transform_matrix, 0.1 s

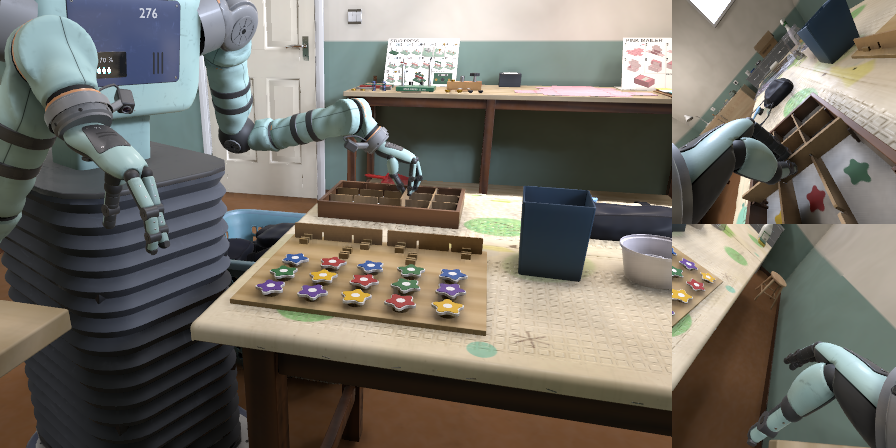R 419 -197 171, 0 0 -100, 100 0 0, 81, tips 13 -10 103, 18 89 104, 3 89 105. L 323 502 48, 16 6 -98, -85 -50 -17, 0, tips 12 -34 104, 17 -43 106, 3 -46 105. Base. Camera 936 -476 364, -61 73 -32, 77 64 0
right matrix: 0.001 1.000 -0.002 0.419 1.000 -0.001 -0.001 -0.197 -0.001 -0.002 -1.000 0.171; gripper: 0.081; thumb: 0.013 -0.010 0.103; index: 0.018 0.089 0.104; middle: 0.003 0.089 0.105
left matrix: 0.504 -0.848 0.164 0.323 -0.863 -0.501 0.062 0.502 0.029 -0.173 -0.985 0.048; gripper: 0.000; thumb: 0.012 -0.034 0.104; index: 0.017 -0.043 0.106; middle: 0.003 -0.046 0.105
base: 0.000 0.000 0.000

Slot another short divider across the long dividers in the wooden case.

right matrix: 0.001 1.000 -0.001 0.419 1.000 -0.001 -0.001 -0.196 -0.001 -0.001 -1.000 0.171
left matrix: 0.505 -0.847 0.167 0.322 -0.863 -0.502 0.062 0.502 0.032 -0.175 -0.984 0.044; thumb: 0.016 -0.054 0.095; index: 0.016 -0.028 0.099; middle: 0.004 -0.038 0.102
